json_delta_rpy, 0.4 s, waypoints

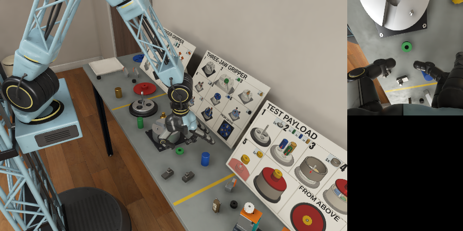R 515 -259 67, 4 5 -100, 98 -18 4, 42, tips 0 -35 162, 30 124 158, 0 30 159, -30 124 157. Camera 157 -909 784, 36 71 -61, 90 -45 0

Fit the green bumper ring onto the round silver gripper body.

{"arm": {"position": {"x": 15.2, "y": 25.2, "z": -21.8}, "rotation": {"roll": -2.7, "pitch": 0.3, "yaw": 4.0}, "grip": 0.32, "thumb": {"thumb_x": 0.0, "thumb_y": -2.1, "thumb_z": -3.0}, "index": {"index_x": 0.0, "index_y": 1.0, "index_z": -1.0}, "middle": {"middle_x": 0.0, "middle_y": 4.0, "middle_z": 1.0}, "ring": {"ring_x": 0.0, "ring_y": 0.8, "ring_z": -0.8}}}
